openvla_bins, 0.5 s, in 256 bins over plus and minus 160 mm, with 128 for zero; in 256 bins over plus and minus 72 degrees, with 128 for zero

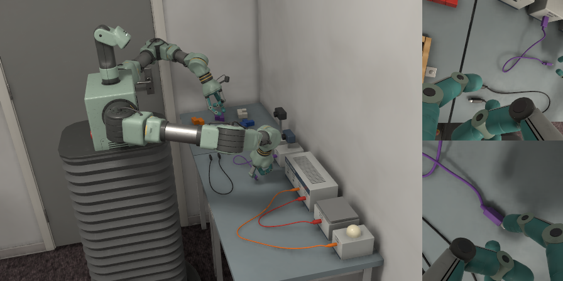R 190 127 1873, -9 59 80, 32 78 -54, 31, tips 0 29 103, 18 11 147, -18 11 146. L 54 -136 2060, 46 87 18, 72 -25 -64, 31, tips 0 -28 102, 18 -11 147, -18 -10 147. Base. Camera 1033, -7 -89 -46

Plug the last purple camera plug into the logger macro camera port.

127 137 142 128 128 129 56 128 128 128 128 128 128 128 128 128 128 128 128 128 128 128 56 128 128 128 128 128 128 128 128 128 128 128 128
